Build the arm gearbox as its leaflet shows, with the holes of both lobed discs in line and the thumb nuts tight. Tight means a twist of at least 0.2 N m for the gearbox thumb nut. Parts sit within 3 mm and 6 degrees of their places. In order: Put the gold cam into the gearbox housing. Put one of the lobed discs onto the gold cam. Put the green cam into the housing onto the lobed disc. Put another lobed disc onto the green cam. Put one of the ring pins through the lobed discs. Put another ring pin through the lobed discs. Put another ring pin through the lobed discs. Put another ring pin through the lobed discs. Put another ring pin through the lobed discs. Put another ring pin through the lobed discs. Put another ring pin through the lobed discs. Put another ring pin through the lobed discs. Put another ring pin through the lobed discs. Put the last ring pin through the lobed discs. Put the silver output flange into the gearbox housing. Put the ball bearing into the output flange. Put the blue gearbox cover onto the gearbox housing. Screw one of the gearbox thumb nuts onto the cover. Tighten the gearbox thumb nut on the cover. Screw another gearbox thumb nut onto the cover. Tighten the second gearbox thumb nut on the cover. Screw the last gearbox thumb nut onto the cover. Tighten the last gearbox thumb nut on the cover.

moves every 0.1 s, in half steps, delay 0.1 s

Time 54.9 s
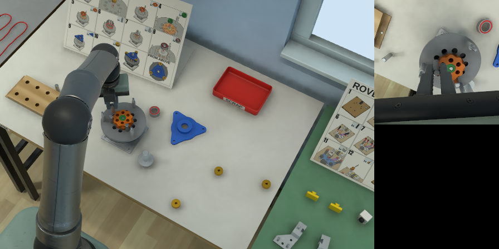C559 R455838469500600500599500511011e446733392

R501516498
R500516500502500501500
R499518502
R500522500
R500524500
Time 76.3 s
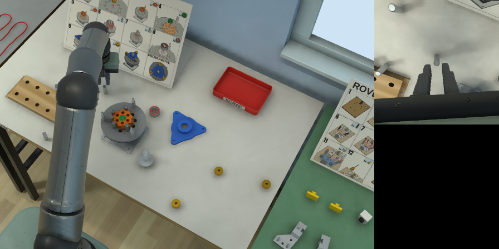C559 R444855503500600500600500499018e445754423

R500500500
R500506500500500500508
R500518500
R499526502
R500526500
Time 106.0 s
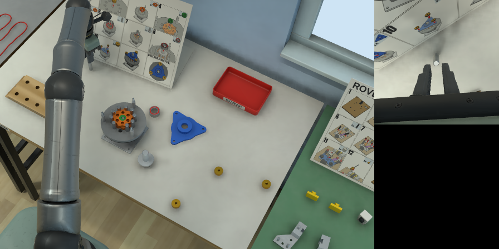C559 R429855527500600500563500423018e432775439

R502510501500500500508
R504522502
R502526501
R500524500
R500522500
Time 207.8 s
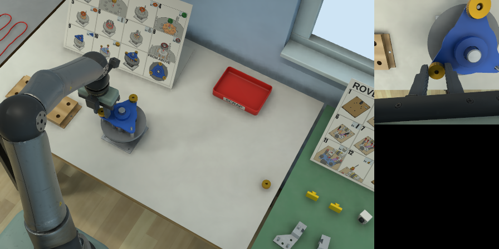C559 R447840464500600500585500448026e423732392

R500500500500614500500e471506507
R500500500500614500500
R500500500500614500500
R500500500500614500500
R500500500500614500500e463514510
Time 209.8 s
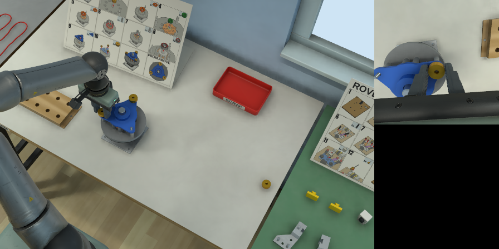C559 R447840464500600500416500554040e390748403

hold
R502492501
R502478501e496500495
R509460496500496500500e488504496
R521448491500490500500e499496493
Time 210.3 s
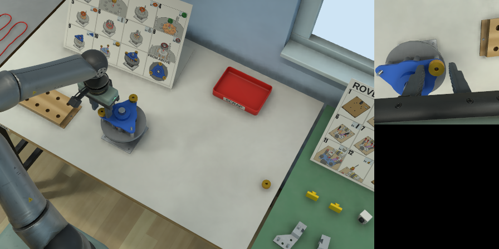C559 R448837464500600500415500553040e389748402

R545450483500478500500
R576466472500460500500
R597484465498448499500
R603500464498442499500
R601510463500438500500e590470500
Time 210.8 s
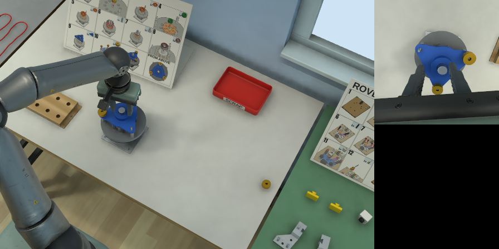C559 R466828458500600500402500522040e399742400

R601516463500436500500e590476500
R601520463500432500500e584488508
R600522464500428500500e577496513
R601520463500428500500
R601520463501426498500
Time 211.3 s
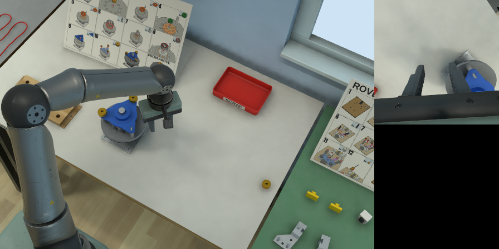C559 R494833448500600500409500459040e423737402

R600522464501424498500
R600520464500424500500
R601522463500424500500
R601522463501424498500
R601522463501426498500
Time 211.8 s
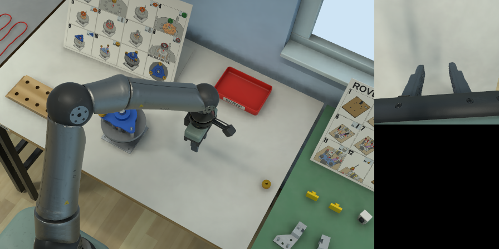C559 R522839438500600500459500409040e445740406

R601522463500428500500
R601522463500430500500e582534502
R600524464500432500500e581538500
R600528464501436498500e582540494
R598534463501440498500
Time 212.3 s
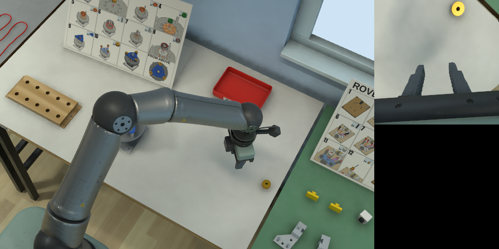C559 R550845428499600500525500403040e468749407

R590542466501444498500
R578552471500452500500
R559552479500466500500
R532546490501482498500
R513532496
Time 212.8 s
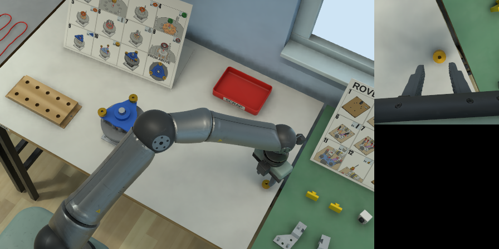C559 R571858420499600500563500422040e490762403

hold
hold
R500500500
hold
hold
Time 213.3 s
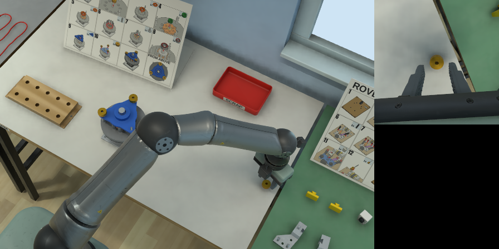C559 R572861420500600500564500423040e492764403

R500512500
R502522501
R502526501
R500524500
R500524500
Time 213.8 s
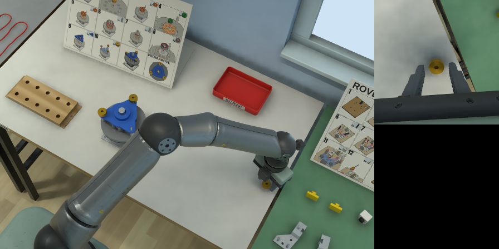C559 R572866420500600500564500423040e493766404

R500520500
R500512500
hold
hold
hold
R500498500500500500460
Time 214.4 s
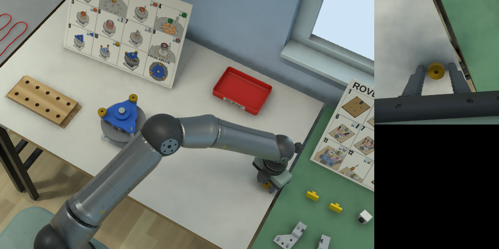C559 R572869420500600500564500423040e494768404

hold
R500500500
hold
R499490502
R497472501
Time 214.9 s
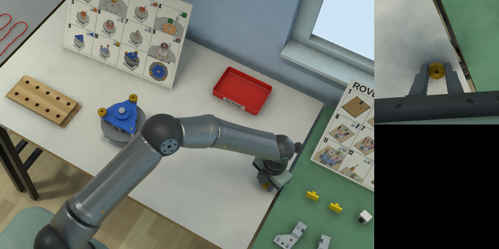C559 R572869420500600500564500423026e494768404

R489452503500486500500
R470434509500466500500
R450428517500446500500
R428436521500432500500
R414448527499422502500e435436482
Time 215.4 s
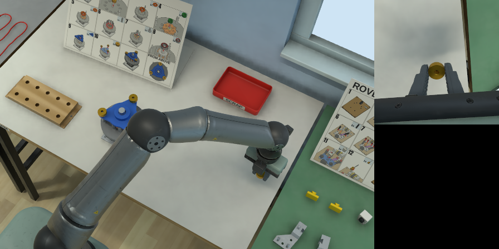C559 R564854422500600500584500446026e487757401

R407456530499414502500
R405466531499408502500
R403474530500404500500
R402478532500404500500
R403478530500404500500
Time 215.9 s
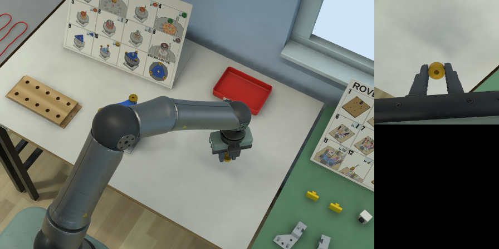C559 R538844431500600500596500529026e470741393

R405480529499404502500
R406480529499404502500
R405480531500404500500
R403478530500404500500
R402480532500404500500
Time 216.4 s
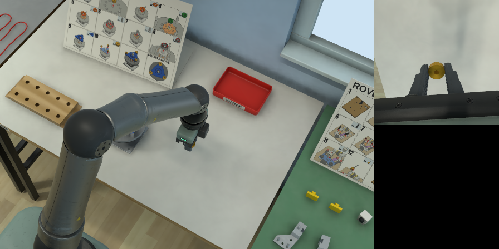C559 R511838439500600500534500594026e458733384

R402482532499406502500
R400482531499412502500
R400484531500418500500
R403490530500426500500
R413496529499438502500
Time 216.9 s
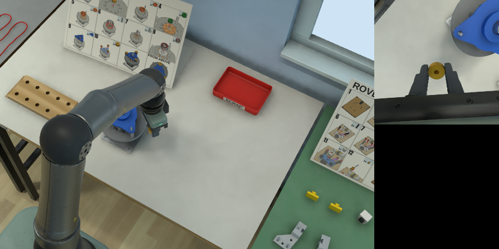C559 R483833447501600500452501587026e448728378

R432508523499458502500
R457518513502480501500
R478518507502494501500
hold
hold
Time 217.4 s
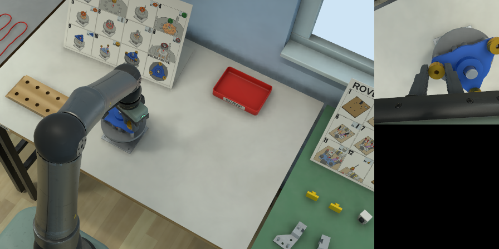C559 R470836451500600500430500571026e445728379

hold
hold
hold
R500502500500486500500
R500504500500470500500
R500506500500466500500
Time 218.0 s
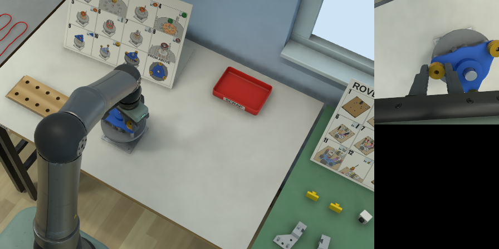C559 R470836451500600500425500566026e445728379

R500504500500468500500
R500506500500480500500
R500510500
R500512500
R500512500500508500500
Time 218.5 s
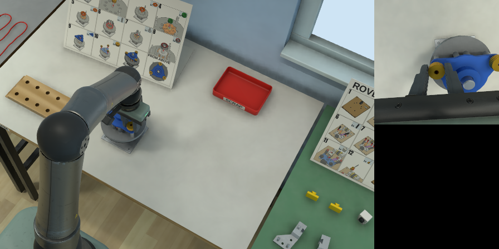C559 R470839451500600500414500551026e446729380

R500506500500548500500
R500504500500592500500
R500504500500612500500
R500504500500616500500
R500504500500616500500
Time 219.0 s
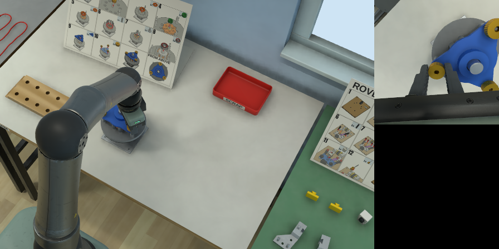C559 R470839451500600500465500594026e445729381

R500504500500616500500e485502508
R500504500500614500500
R500504500500614500500
R500504500500616500500
R500504500500618500500
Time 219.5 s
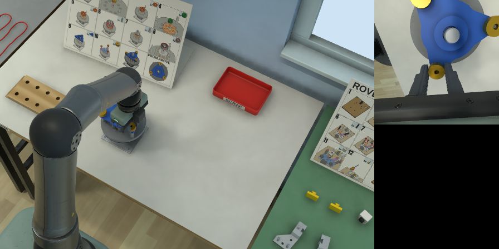C559 R470839451500600500567500575026e442729382

R500504500500616500500
R500504500500616500500
R500504500500616500500
R500504500500616500500
R500504500500616500500
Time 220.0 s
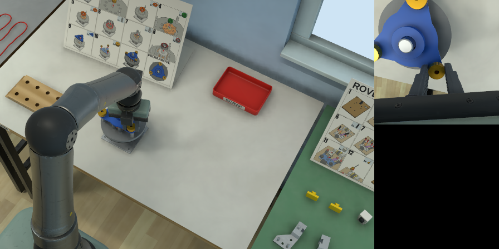C559 R470839451500600500597500475026e440729383

R500504500500616500500
R499504502500616500500
R499504502500616500500
R499504502500616500500
R499504502500616500500
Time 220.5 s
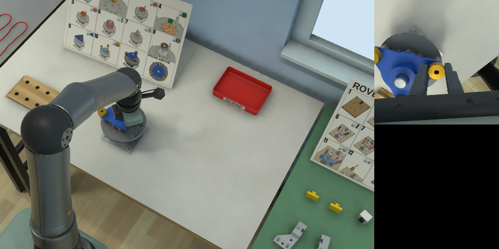C559 R470839451500600500522500402026e438729384

R499504502500616500500
R499504502500614500500
R499504502500616500500e483502511
R499504502500616500500
R499504502500616500500
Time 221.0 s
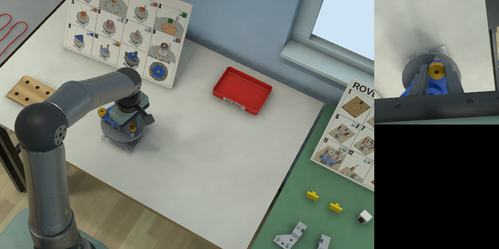C559 R470839451500600500423500436026e434729386

R500504500500616500500
R500504500500616500500
R500504500500610500500
R500504500500584500500
R500504500500556500500e466510521
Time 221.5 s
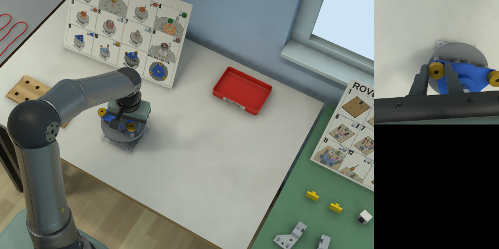C559 R470839451500600500406500533026e430730388

R500504500500544500500e438518537
R500504500500542500500e421528547
R500504500500542500500e415538555
R500504500498536499500e425540549
hold
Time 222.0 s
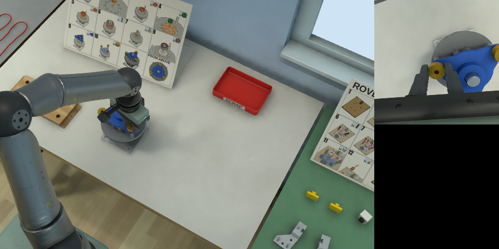C559 R470840451500600500427500568026e414735396

R500504500500506500500
hold
hold
R500504500500500500510
R500504500500500500508
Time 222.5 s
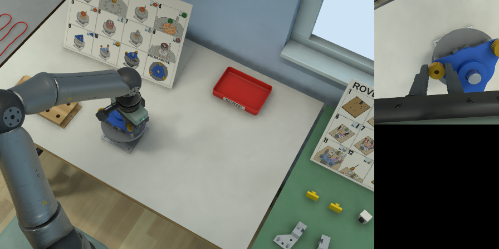C559 R470840451500600500431500572026e410738399

hold
hold
R500498500500482500500e490506506
R500498500500436500500e501498498
R499498502500400500500
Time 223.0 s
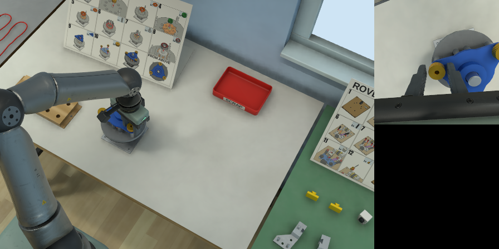C559 R470840451500600500422500563034e409739400

R501500498500388500500
R500500500500386500500
R499500502500386500500
R500498500500386500500
R500498500500386500500
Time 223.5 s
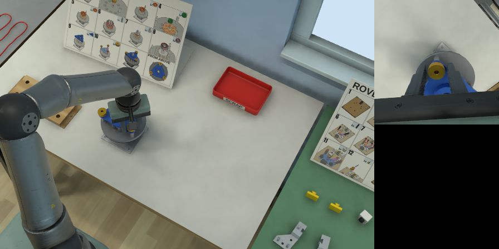C559 R470840451500600500408500461034e419733394

R500500500500388500500
R500500500500388500500
R500500500499386502500
R500500500499386502500
R500500500500386500500
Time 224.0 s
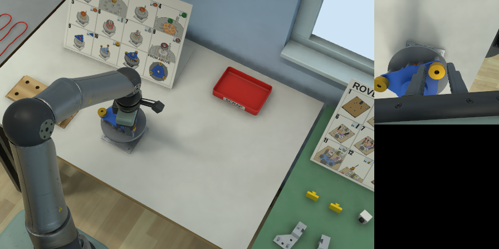C559 R470840451500600500491500400034e428731389

R498500499500386500500
R500500500500386500500
R500500500500386500500
R500500500500386500500
R500500500500386500500
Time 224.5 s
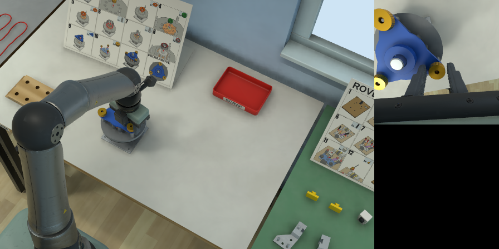C559 R470840451500600500585500447034e433729386

R500500500500386500500
R501500498500386500500
R500502500498386499500e504500500
R500500500498386499500
R500500500500386500500
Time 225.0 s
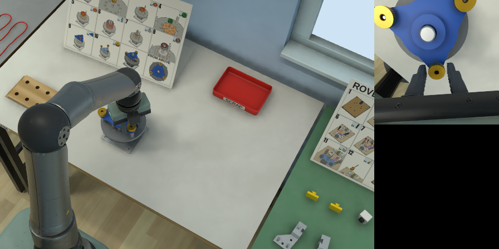C559 R470840451500600500586500551034e436729385

R502500501500388500500
R500500500500388500500
R500500500500386500500
R500500500500386500500
R500500500500386500500
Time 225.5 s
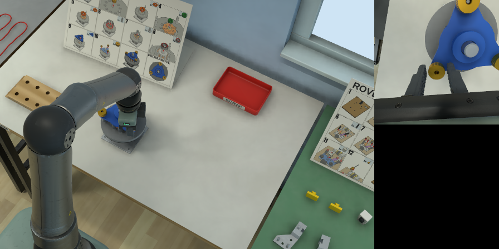C559 R470840451500600500495500600034e439729384

R500500500500386500500
R500500500500386500500
R500500500500404500500
R500500500500448500500
hold
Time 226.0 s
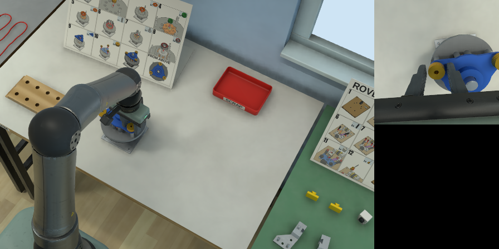C559 R470840451500600500415500552034e442729383

hold
hold
R500500500500500500466
hold
hold
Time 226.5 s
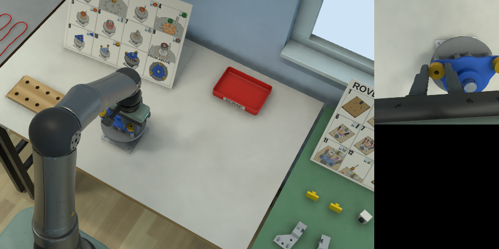C559 R470840451500600500413500550026e442729383

hold
R500500500500518500500
R500500500500564500500
R500500500500600500500
R500500500500612500500
R500500500500614500500
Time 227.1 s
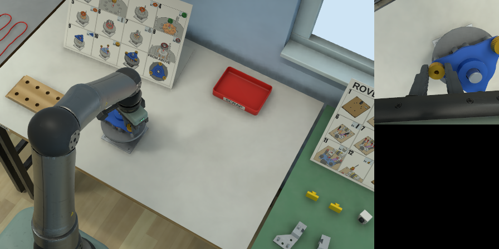C559 R470840451500600500442500582025e441729383

R500500500500614500500
R500500500500614500500
R499500502500614500500e486500506
R499500502500614500500
R499500502500614500500
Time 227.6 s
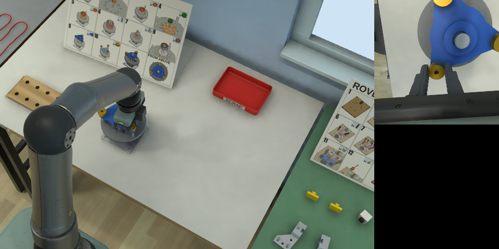C559 R470840451500600500546500589025e438729384

R499500502500614500500
R499500502500614500500
R499500502500614500500
R499500502501614498500
R499500502501614498500e483502507
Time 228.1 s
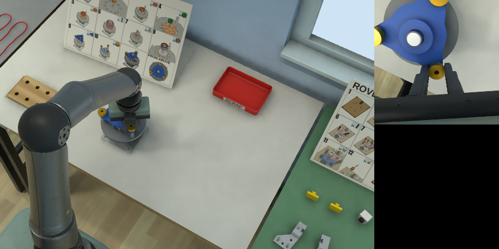C559 R470840451500600500600500500025e436729385

R499500502500614500500
R499500502500614500500
R500500500500614500500
R500500500500614500500
R500500500500616500500
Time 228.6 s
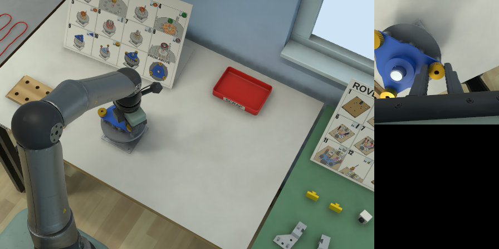C559 R470840451500600500547500411025e432730387

R500500500500616500500e477504510
R500500500500614500500
R500500500500614500500
R500500500500614500500
R500500500500614500500
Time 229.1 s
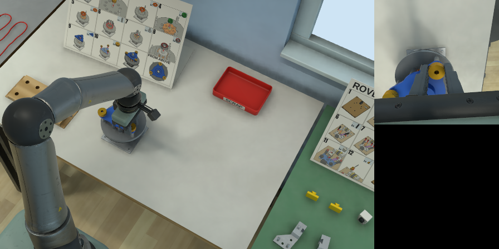C559 R470840451500600500442500418025e427731390

R500500500500614500500
R500500500500614500500e465512520
R500500500498614499500
R500500500498614499500
R501502498500614500500e431536545
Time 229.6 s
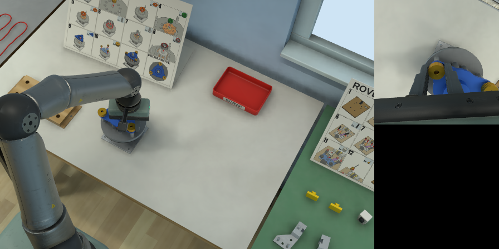C559 R470840451500600500401500514026e418734394

R500502500500596500500e410556559
R500500500498550499500
hold
hold
R500500500500500500510
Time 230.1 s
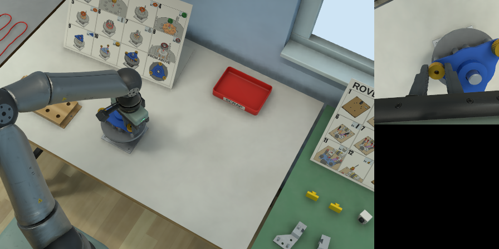C559 R470840451500600500431500572026e404742403

R500500500500500500509
R500500500498496499500e493506505
R500500500498460499500e490506506
R500500500500414500500
R501500498500392500500
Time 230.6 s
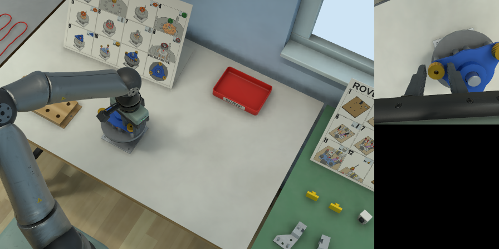C559 R470840451500600500422500563034e403742404

R501500498500386500500
R497500501500386500500
R500500500500386500500
R500500500500386500500
R500498500499386502500
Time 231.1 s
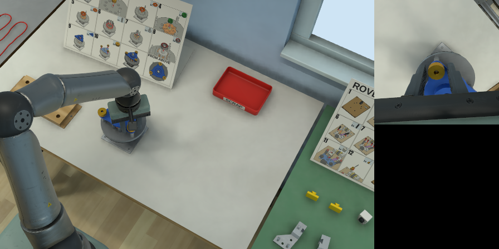C559 R470840451500600500408500462034e416734395

R500498500500386500500
R500500500502386501500
R500500500499388502500
R502500501500388500500
R500500500500386500500
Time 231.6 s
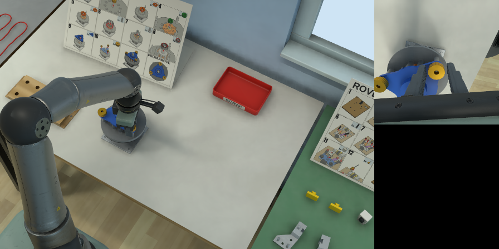C559 R470840451500600500491500400034e426731390

R499500497500386500500
R499500502500386500500
R500500500500386500500e511498497
R500500500500386500500
R500500500500386500500
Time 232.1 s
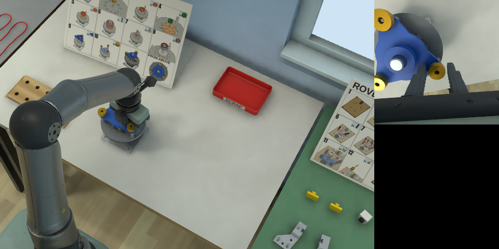C559 R470840451500600500585500447034e431730387

R500500500500386500500
R500500500500386500500
R500500500500386500500
R500500500500386500500
R500500500500386500500
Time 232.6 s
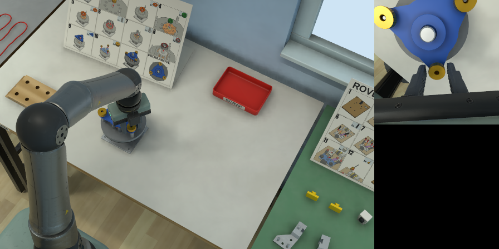C559 R470840451500600500586500551034e435729385

R500500500500386500500
R500500500500388500500
R500500500500386500500e504500497
R500500500500386500500
R500500500500388500500
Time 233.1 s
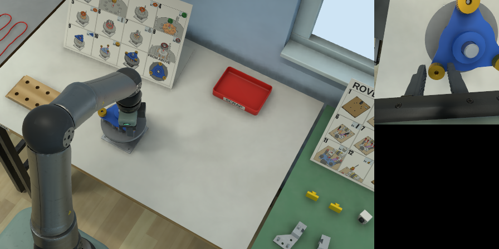C559 R470840451500600500495500600034e438729384

R502500501500406500500
R500500500500428500500
R500500500500438500500
R500498500502444501500
R499498502502466501500
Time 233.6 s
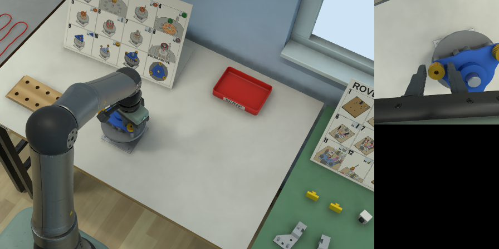C559 R470840451500600499422501563034e440729384

R500500500500488500500
hold
hold
R500500500500502500466
hold
